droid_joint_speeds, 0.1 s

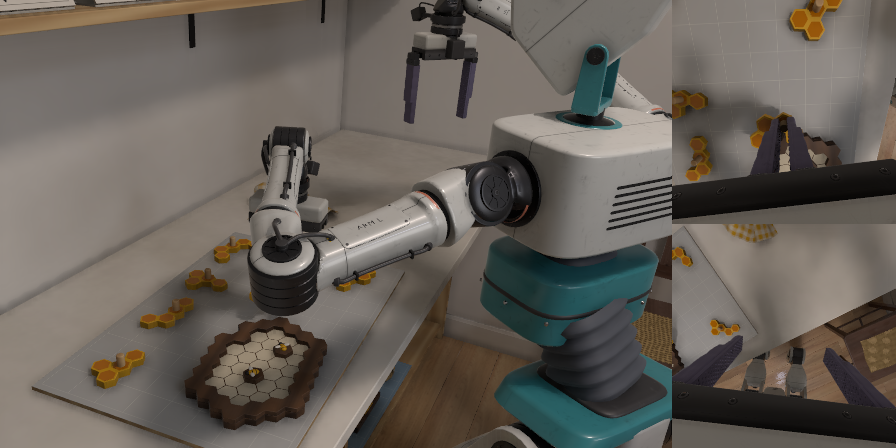R joints 116 4 -77 66 -70 112 -111, 441 10 328, 0 0 -100, 0 -100 0, 128. L joints -26 77 36 127 87 -103 -14, 307 414 84, 2 -2 -100, -70 -72 0, 12. Torso joints 280. Base. Camera -579 840 650, 78 -46 -41, -48 -87 5

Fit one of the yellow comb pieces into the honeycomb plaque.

[0.00, -0.01, 0.00, -0.04, 0.00, 0.01, -0.03, 0.00, -1.12, -0.89, 1.50, 0.40, -0.09, -0.45, -1.31, 0.95, -0.005, 0.000, 0.000, 0.00]
